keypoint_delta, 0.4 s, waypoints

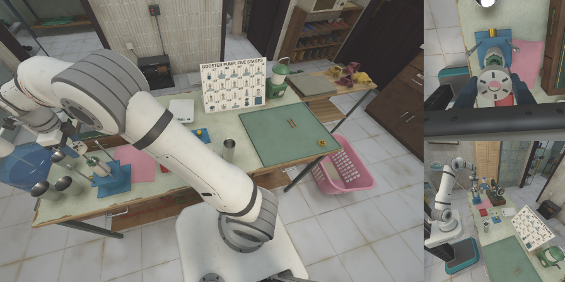R -485 498 329, 0 100 0, -26 0 97, 52. Base. Camera 801, 0 81 58, 100 0 0

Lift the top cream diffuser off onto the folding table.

R520482512499501509504501490 B500500500
